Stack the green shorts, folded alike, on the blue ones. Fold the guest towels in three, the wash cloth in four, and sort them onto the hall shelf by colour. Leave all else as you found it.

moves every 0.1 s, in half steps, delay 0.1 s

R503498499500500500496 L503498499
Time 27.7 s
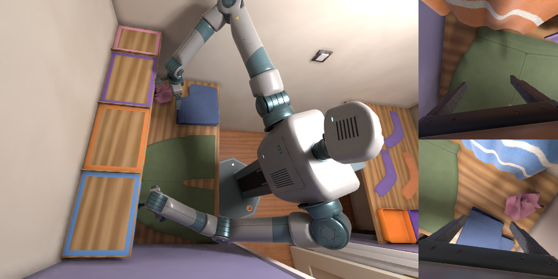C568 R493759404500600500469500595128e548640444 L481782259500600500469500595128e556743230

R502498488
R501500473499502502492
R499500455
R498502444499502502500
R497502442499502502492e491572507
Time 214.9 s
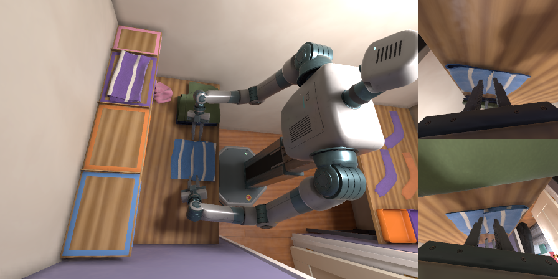C568 R528792355501573432596481480032e612744413 L525793297504573568403519485029e607743243

R453478496521486514503 L452480504482514515503
R444484491521484514500 L443486512480516514500
R439490487521486514500 L440490513480514514500
R441496488518488510500 L442496515483512511500
R447502488515490505500 L448500516487510508500
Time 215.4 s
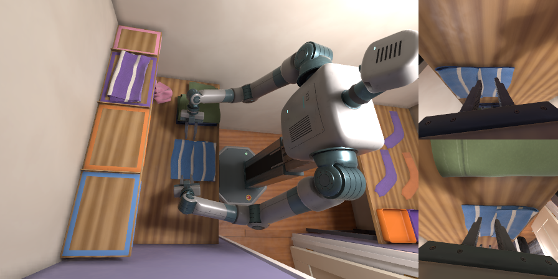C568 R517788354500582443599493489038e600742413 L514789297502583556400507494037e596741244

R451508489510492501500 L452508517490508503500
R451514489508494501500 L454514518491506501504
R453522490506494500500 L452524517492506499500
R455526488506494500500 L454528518494506500497
R464528487504496499500 L463526515494504500500
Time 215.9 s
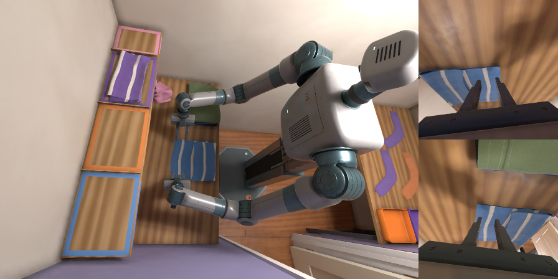C568 R505791352502587450600496495038e586738408 L502792301504587549400505500041e582737249

R472522490504496499500 L474522512496502501500
R487512495 L487512506
L497504503
hold
R502498501 L502498501500500500500
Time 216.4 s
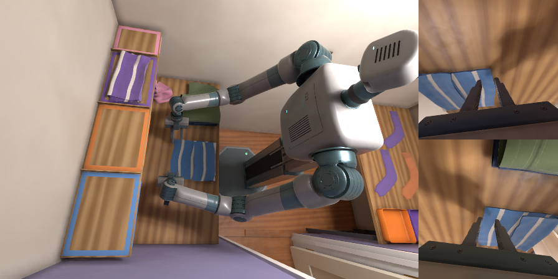C568 R499796350504588453600495498038e579735405 L496797303505588547400505502038e576735253

hold
hold
R500498500
hold
hold
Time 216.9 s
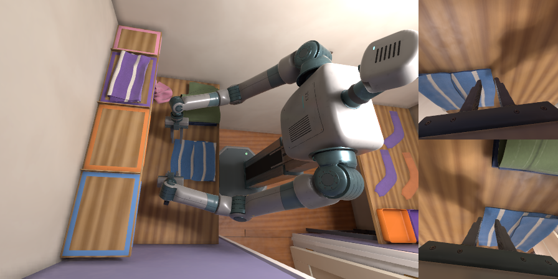C568 R499796350504588453600495498038e579735405 L496797303506588547400505502038e576734253

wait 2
R503502499 L502500501
R503506499 L503504503
R504512499 L502510505
R504516501 L504516506
R504518501 L504518506
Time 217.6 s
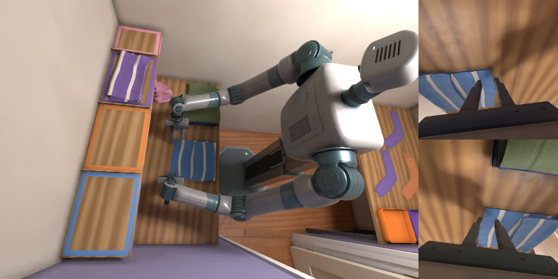C568 R499798350504588453600495498038e579735404 L496798304506588547400505502038e576735253

R503518499 L504518506
R503514499 L503514503
R502510501 L503508503
R502506501 L504504501
R502502501 L504500501500502500500
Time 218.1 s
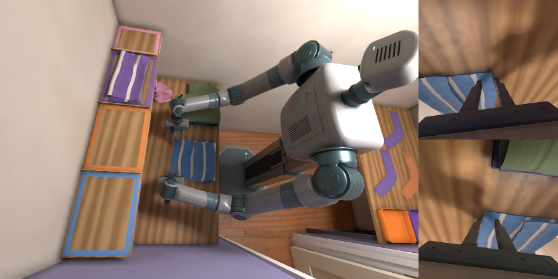C568 R499801350504588453600495498038e580736404 L497802305506588547400505502038e576735254

hold
hold
hold
L502500501
R502502501 L502502501
R502504501 L502504501
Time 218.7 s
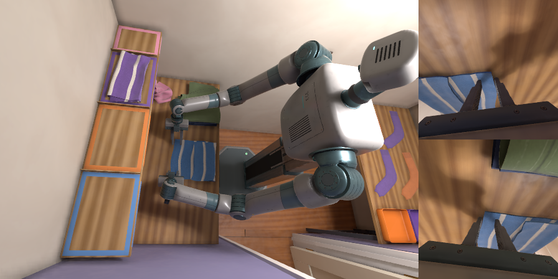C568 R499802350504588453600495498038e580736403 L497802305506588547400505503038e576735254

R502504501 L502504501
R502504501 L502504501
hold
R504504499500500500492 L504502499499500502494
R508504501 L506504500
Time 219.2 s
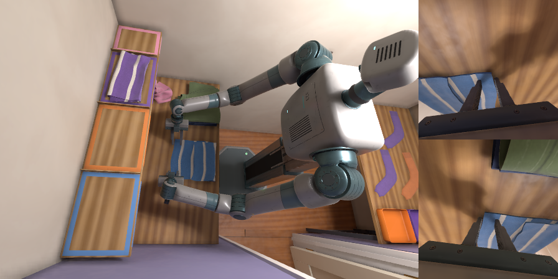C568 R500802350504588453600495498034e579736403 L497802305506588547400505503037e575735255

R511504500500500500496 L509504499500500500491
R511502500 L511502500
R511504500500500500494 L509504499500500500497
R511504500 L511504500
R511504500502500501495 L511504500499500502493
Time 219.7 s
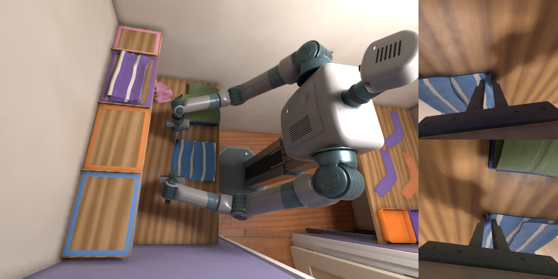C568 R501802350504588452600495498020e581736404 L498802305506588547400505503020e576735254

R511502500 L513504498
R511504500500500500495 L511504500498498499496
R511504500 L511504500
R510504501500500500497 L511504500500500500497
R513504500 L513502500
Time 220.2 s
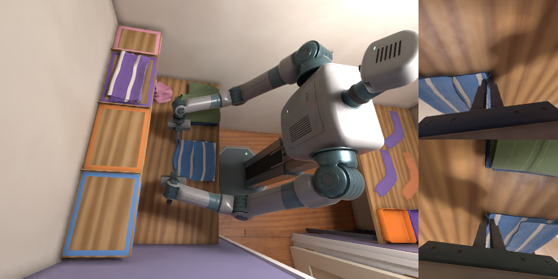C568 R502802349503588452600495498006e582737404 L500802305505588546400505502007e578736254

R513504500 L511504500500500500500
hold
L508502501
R506504500501500498490
L506504500
